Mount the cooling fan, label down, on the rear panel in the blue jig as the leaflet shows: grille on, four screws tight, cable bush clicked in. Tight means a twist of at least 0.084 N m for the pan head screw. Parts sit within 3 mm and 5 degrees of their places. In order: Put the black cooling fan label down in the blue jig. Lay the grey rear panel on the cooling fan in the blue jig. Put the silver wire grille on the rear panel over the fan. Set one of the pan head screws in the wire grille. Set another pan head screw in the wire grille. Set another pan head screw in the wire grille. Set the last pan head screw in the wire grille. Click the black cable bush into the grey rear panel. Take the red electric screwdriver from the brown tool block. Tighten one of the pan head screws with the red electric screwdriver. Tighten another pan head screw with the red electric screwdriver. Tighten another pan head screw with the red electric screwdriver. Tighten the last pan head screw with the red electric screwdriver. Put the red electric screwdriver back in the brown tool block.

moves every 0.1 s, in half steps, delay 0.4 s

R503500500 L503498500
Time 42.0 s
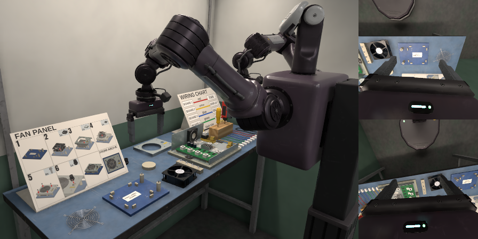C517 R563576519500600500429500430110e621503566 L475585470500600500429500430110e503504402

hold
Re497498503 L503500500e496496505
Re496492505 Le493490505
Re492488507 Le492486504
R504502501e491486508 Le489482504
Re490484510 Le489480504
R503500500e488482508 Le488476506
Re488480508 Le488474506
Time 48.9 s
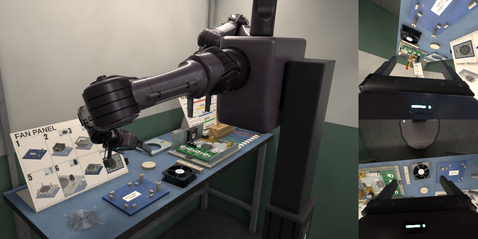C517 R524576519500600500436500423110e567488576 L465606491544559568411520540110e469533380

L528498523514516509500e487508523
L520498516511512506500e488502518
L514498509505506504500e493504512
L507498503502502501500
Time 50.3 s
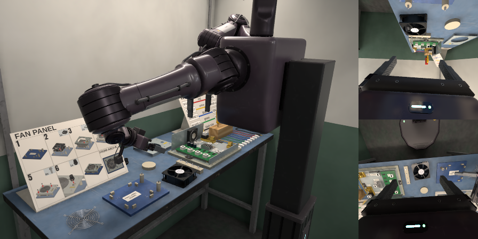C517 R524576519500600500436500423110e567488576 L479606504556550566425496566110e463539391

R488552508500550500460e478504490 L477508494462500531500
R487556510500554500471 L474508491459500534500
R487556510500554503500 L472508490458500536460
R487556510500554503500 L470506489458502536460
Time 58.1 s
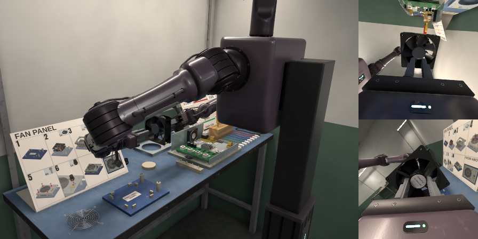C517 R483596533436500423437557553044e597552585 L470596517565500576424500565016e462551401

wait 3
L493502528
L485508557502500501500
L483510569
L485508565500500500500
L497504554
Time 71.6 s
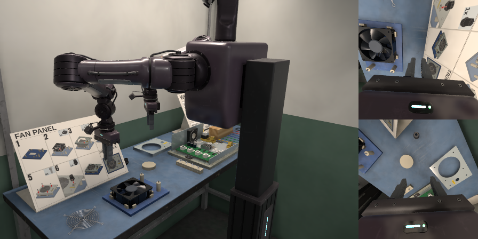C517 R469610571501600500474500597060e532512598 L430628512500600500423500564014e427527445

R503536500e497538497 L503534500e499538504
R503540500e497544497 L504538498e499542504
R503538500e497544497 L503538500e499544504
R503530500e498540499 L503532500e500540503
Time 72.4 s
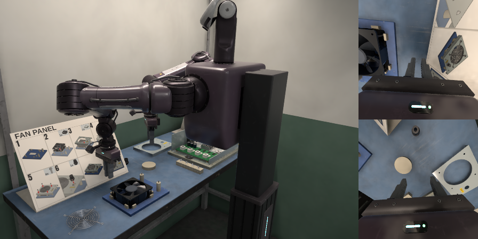C517 R469629571501600500474500597060e532531598 L430647512500600500423500564014e427546446

hold
hold
R506504521500510500520 L503500500500500500540
R512508546500522500500 L503498500500500500540
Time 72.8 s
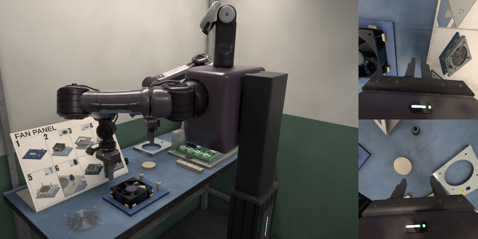C517 R470630570500600500475500597060e532534598 L430648512500600500423500564014e427549445

R516512569500532500500 L503498500500500500540
R519516585500538500500 L502498501500500500540
R520518593500542500500 L502498501500500500540
R520518593502542501500 L503498500500500500540
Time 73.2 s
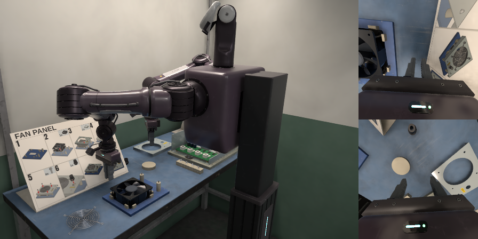C517 R470631574501600500480500598060e533534599 L430649512500600500423500564014e427549445

R519518590502542501500 L503498500500500500540
R518516592502544501500 L500500500500500500538
R518516592500544500500
R518518592500542500500 L501500498
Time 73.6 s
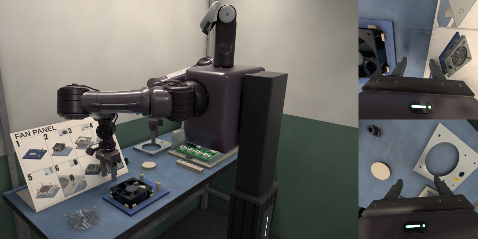C517 R473635592501600499509501600080e540537603 L430648513501600500423500564064e427549445

R519524588502540501500
R518530579502536501500
R512534551500524500500
R505536522500512500500
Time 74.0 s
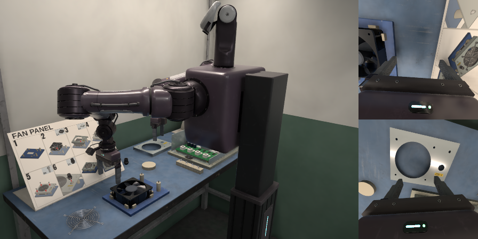C517 R477639613500600499541501591080e545541606 L430648513500600500423500564109e427549445

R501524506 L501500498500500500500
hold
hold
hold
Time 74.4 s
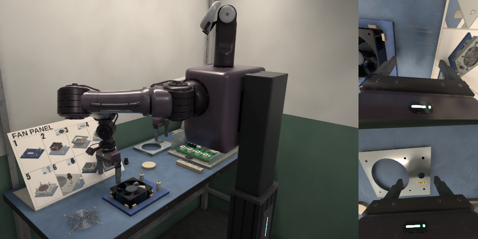C517 R480646627500600499560501580080e546546607 L431648513500600500423500564109e427549445

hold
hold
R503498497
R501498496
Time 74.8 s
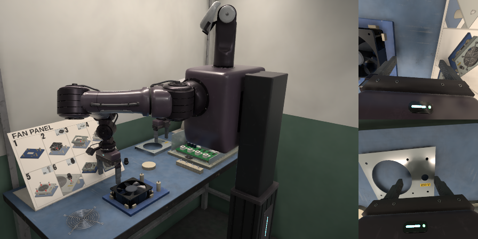C517 R480648628500600499561500579080e545548606 L431648513500600500423500564109e427549445

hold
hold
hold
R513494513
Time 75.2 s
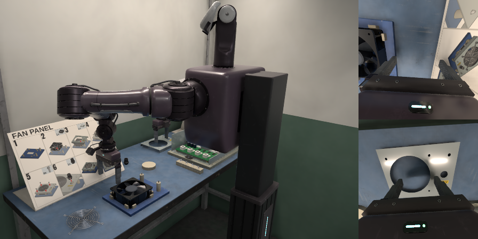C517 R480648628500600499561500579080e545548607 L430648513500600500423500564109e427549445

R523490532
R535486552502502501500
R542488560
R535500546
R520512526
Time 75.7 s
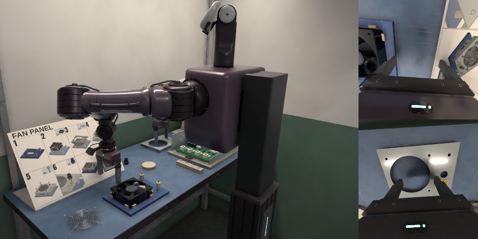C517 R481648628500600499561500579080e545548607 L430648513500600500423500564109e427549445

R510510510
hold
hold
R503510497
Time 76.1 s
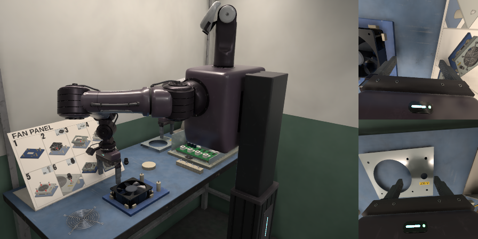C517 R488646640499600500562500579080e550547608 L431648513500600500423500564109e427549445

R501520498501500498500
R501524498e476508491
R500518497e482510493
Re491510495
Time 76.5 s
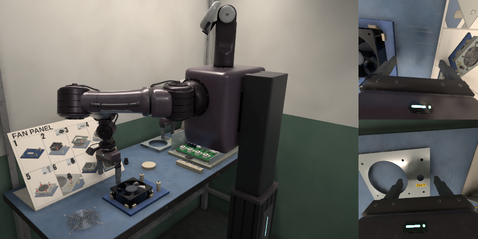C517 R489648641500600500562500579080e550548608 L431648513500600500423500564109e427549445

hold
hold
R501500498500500500474
hold
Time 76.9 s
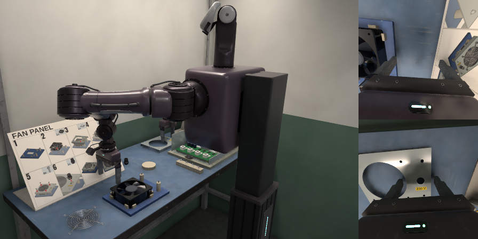C517 R489653641500600500562499579080e547550607 L431648513500600500423500564109e427549445

hold
R503498497
hold
hold
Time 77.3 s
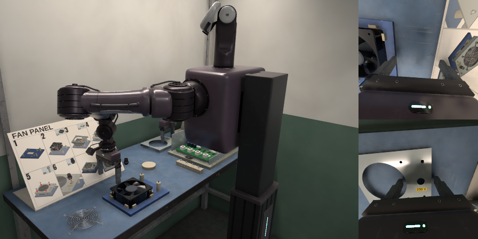C517 R489653641500600500562499579080e547550607 L431648513500600500423500564109e427549445

hold
hold
R501496498 L501496498
R501482498 L501478498
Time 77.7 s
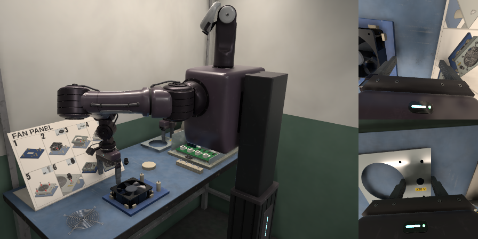C517 R489653641500600500562499579064e547550607 L431648513500600500423500564109e427549445

R503466497 L501456498
R502442491 L501434498
R502422481499502502500 L504420498e503448500
R502410466 L504430498e505436504
R501408452 L503450497e505452507
R500410443 L500474497e502480507
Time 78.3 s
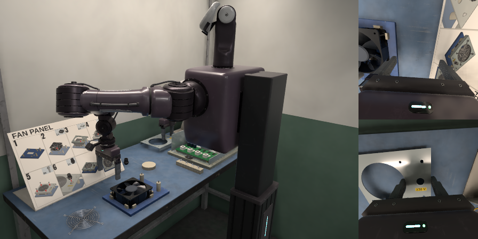C517 R489649641501600501562499579064e548548608 L430642513500600500423500564109e427547444

R497416433e512446494 Le501494508
R498444416e508458493
R498470401497502500500e501470493 L501498498
R499490393e495478493
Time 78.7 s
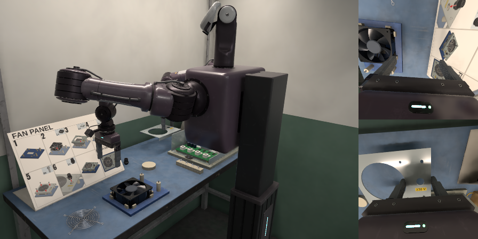C517 R489630633500600501562499578064e555539609 L431629513500600500423500564109e428537442

R500496392e489486494
R499498391
R499502393499502502500
R499518399
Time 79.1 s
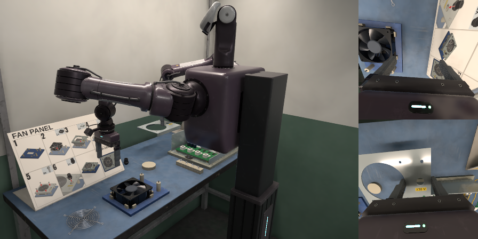C517 R488620615500600501563500578064e559530608 L430628513501600500423500564109e428536443

R499536409
R500542430
R499536453
R500518477497500500500
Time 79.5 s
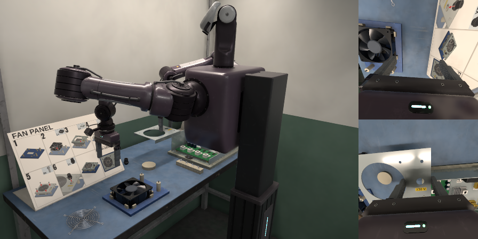C517 R487621592500600501564499577064e557528607 L430628513500600500423500564109e428536443

R503504493
hold
hold
hold
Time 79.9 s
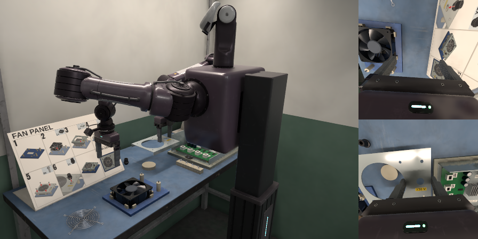C517 R487629578500600500564500577064e550532607 L430629513501600500423500564109e428536443

hold
R502496501
hold
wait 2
B498503500
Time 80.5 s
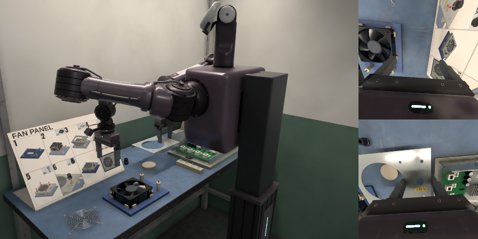C517 R487630578500600500564500577064e549533606 L430629513500600500423500564109e428536443

B493511500
B487522500
R499494492 L500498490502500501500 B480533500
B474542501
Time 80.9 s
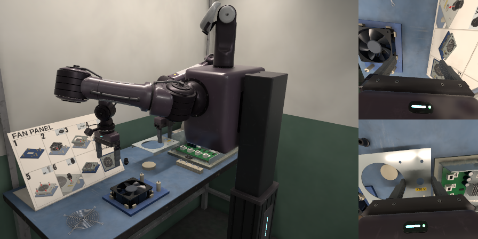C517 R487630578500600500564500577064e549533607 L430629512500600500423500564109e428536443

B470548501
B468551500
B468552500
B469550500
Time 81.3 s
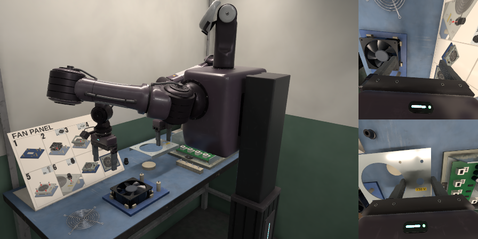C517 R485630566500600499564500577064e548533596 L429628500500600500423500564109e426536432

B472546500
B476539500
B482529501
B489518501
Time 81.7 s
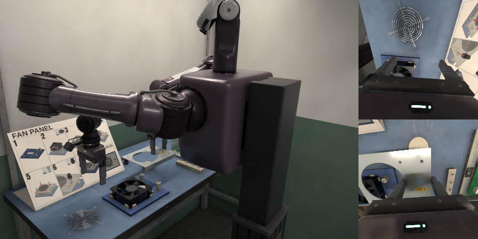C517 R481629539500600500564500577064e544533571 L425628473500600500423500564109e423536407

B496508500
hold
hold
hold
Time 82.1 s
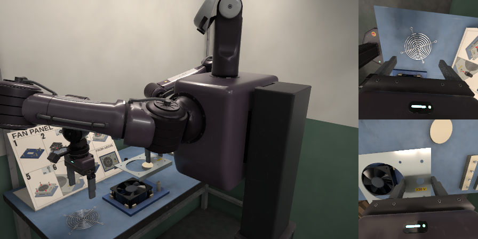C517 R478629520501600500564499577064e541533550 L422629454500600501423500564109e420536387

hold
hold
R503496497
hold
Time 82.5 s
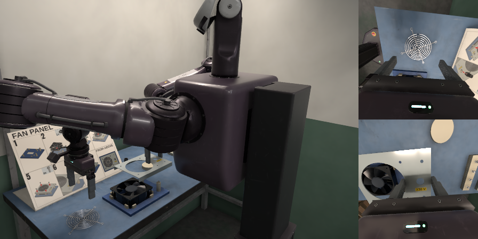C517 R478630521500600499564500577064e541533548 L422629455500600500423500564109e419536385

hold
hold
R495502475 L509508502500510500500
R486508447 L513520506500522500500
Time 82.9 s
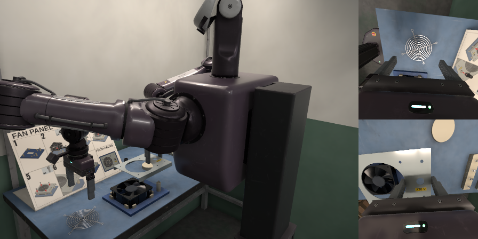C517 R478630520500600500564500577064e540533548 L422628454500600500423500564109e419536384

R478520426 L516532508500534500500
R475532423499502502500 L519540508500540500500
R483542448 L519534508500536500500
R495544481 L515524507500528500500
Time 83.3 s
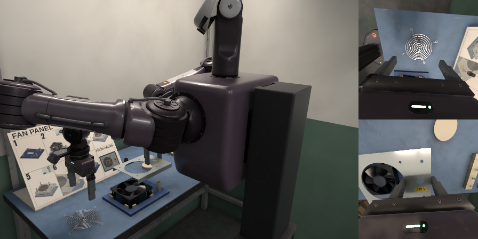C517 R477630517500600500564500577064e539533548 L423630455500600500427500568109e419536385

R504528498 L511512506502514501500
L506502502502504501500
hold
hold
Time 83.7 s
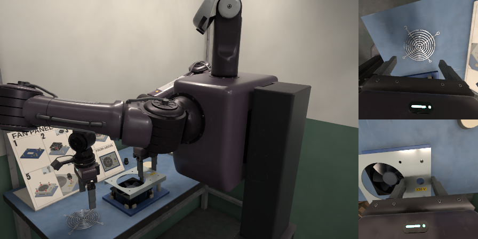C517 R472639504500600500565500576064e527538543 L426638456500600500447500585109e419538389

hold
hold
R502504501
R502512501
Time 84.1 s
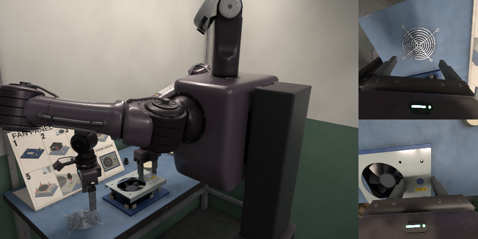C517 R473641504500600500565500576064e527541543 L427639457500600500451500587109e419539390

R502512501
R501508498
R501504498
R503504500
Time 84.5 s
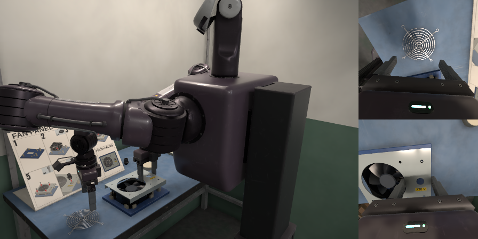C517 R472642504500600500565500576064e527541543 L426639457500600500451500587109e419539390

hold
hold
R503502500500500500514
hold
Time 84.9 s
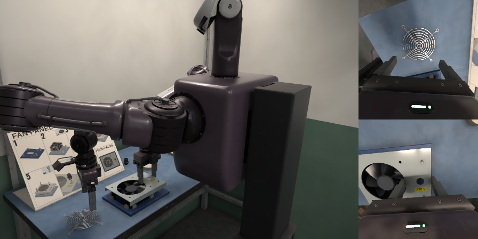C517 R472645504500600500565500576064e526542543 L426639457500600500451500587109e419539390

hold
hold
hold
hold
hold
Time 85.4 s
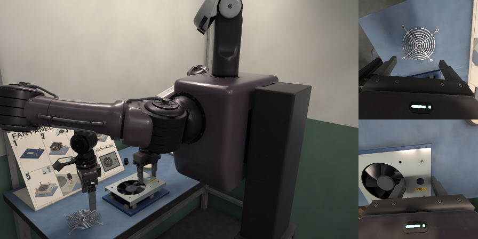C517 R472645504501600500565499576064e526542543 L427639457500600500451500587109e419539390

L503498500
hold
hold
R501494498 L503512500
R501486498 L503536500
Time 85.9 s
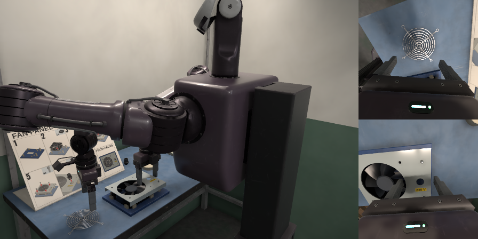C517 R472645504500600500565500576078e526543543 L426639457500600500451500587109e419539390

R502474501e501480498 L503550500e498520522
R502462501 L503552500
R503458497 L503538500499500502500
R503462490 L506516499
R503474490
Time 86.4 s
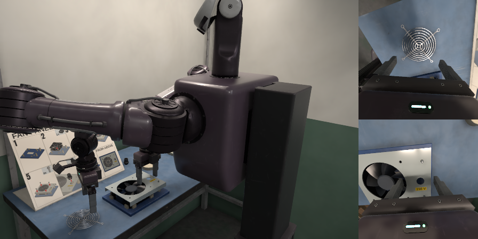C517 R472644504500600500565500576078e526542543 L427643457500600500451500587109e418541391

R502486494
L501498498
hold
hold
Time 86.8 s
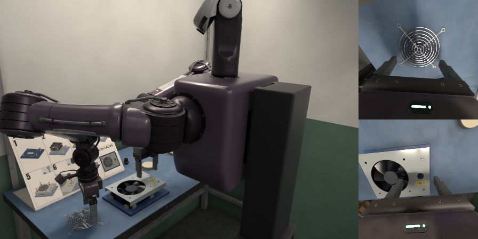C517 R472636503500600500565500576078e527537543 L427651457500600499451500587109e418544394

L503512500
L500524500
L495524496501502498500
L492514494
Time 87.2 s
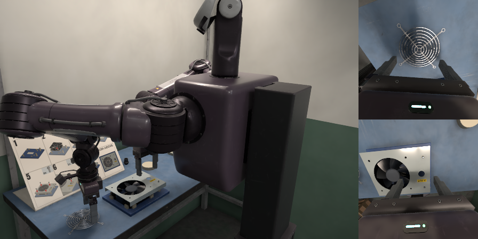C517 R472634502500600500565500576078e527536543 L427651457500600500451500587109e418544394

L488506490
L485500490
L483498489
L483498489
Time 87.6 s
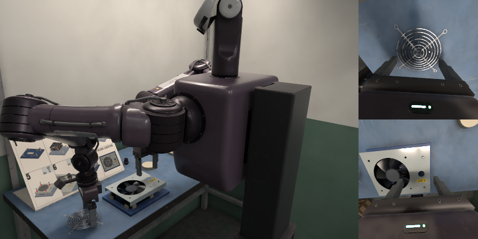C517 R472634502500600500565500576078e527536543 L426655456500600500452500587109e418546394

hold
hold
hold
L503498500499500502487
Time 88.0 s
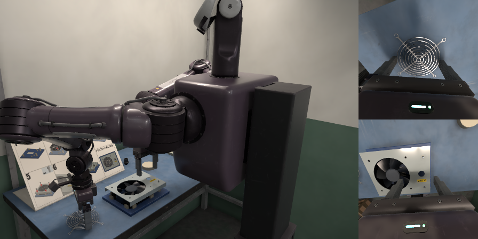C517 R472634502500600500565500576078e527536543 L422656454501600500452500588109e418547392

hold
hold
hold
hold
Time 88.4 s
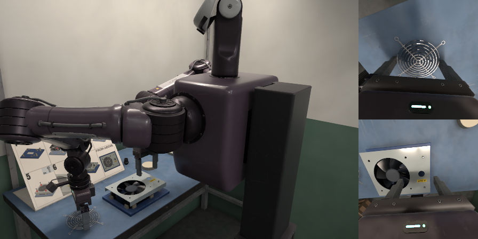C517 R472634502500600500565500576078e527536543 L421656454500600500452500588109e418547391

hold
R511500506 L503490500
R525500517 L503472500
R543502532 L508448506500498500500
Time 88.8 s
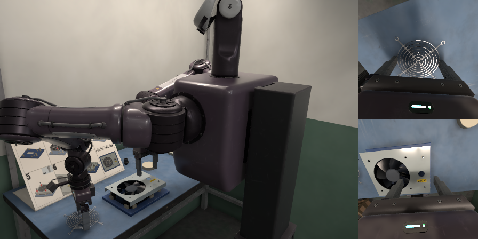C517 R472634502500600500565500576078e527536543 L421656454500600500452500588107e418547391

R557502547 L520426516500494500500e502464501
R568502553 L537422530500490500500e504464524
R573502556 L555434547500486500500
R570504557e582498523 L566456559500482500500
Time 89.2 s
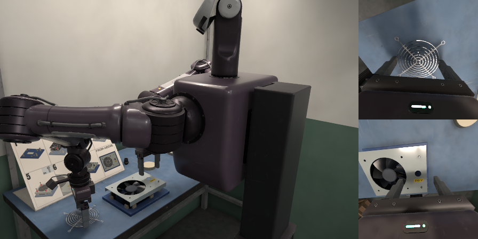C517 R475634505500600500565500576078e529536544 L421652454500600500451500587107e418545391

R568504555e581498517 L575478566500480500500
R559502548e571502511 L578492569498480499500
R545502534e555504506 L580496570500480500500e518498595
R529500518e532502502 L577498567500478500500e528490595
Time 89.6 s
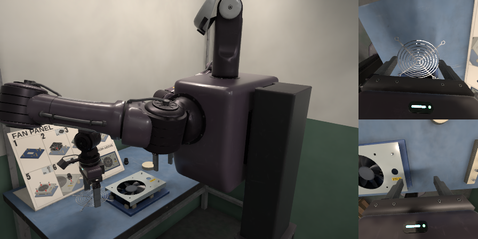C517 R490635517500600500565500576078e546536551 L430637462500600500444500583107e419539393

R512498507 L575500566500478500500e532498591
L561512552503484500500
L536530529503490500500
L515532510
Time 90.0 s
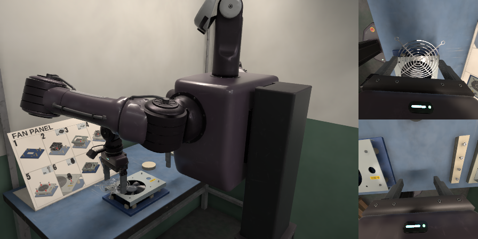C517 R501636526500600500565500576078e562537553 L447635477500600499431500573107e421538412

L504516501
L500502497500500500500
hold
hold
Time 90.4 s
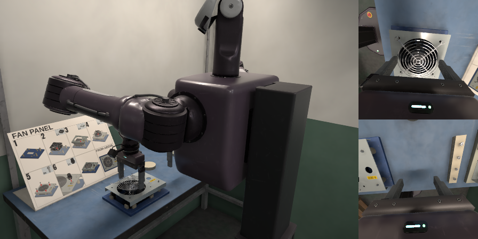C517 R502636527500600500565500576078e564536553 L458640487500600500424500565107e427540427

hold
hold
R498498496 L498500496
hold
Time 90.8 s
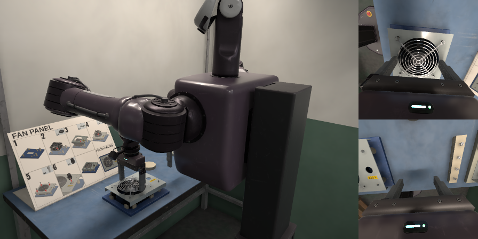C517 R502636527500600500565500576078e564536553 L459641487500600500424500565107e427541428

hold
hold
L498504496
L498510496
L500510497
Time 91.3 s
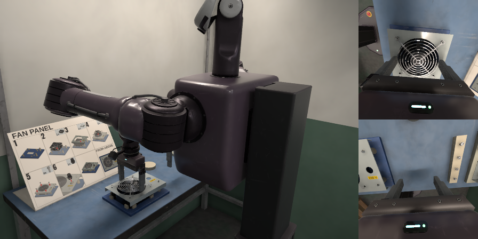C517 R502636527500600500565500576078e563536553 L458641487500600500424500565107e427541428

hold
L503502497
hold
L501500496
